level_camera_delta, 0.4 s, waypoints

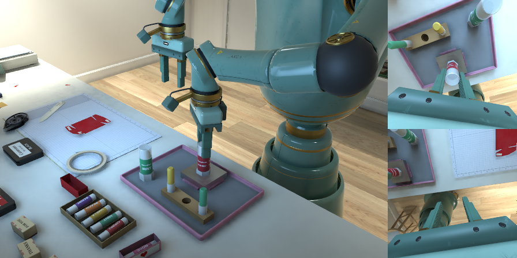R -53 385 944, 0 100 -1, -76 0 65, 48. L 28 468 729, 0 100 0, -22 0 98, 29. Camera 1297, 0 50 87, 100 -1 0

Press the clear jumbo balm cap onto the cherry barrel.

R499500499500500500500 L501504500500500499471
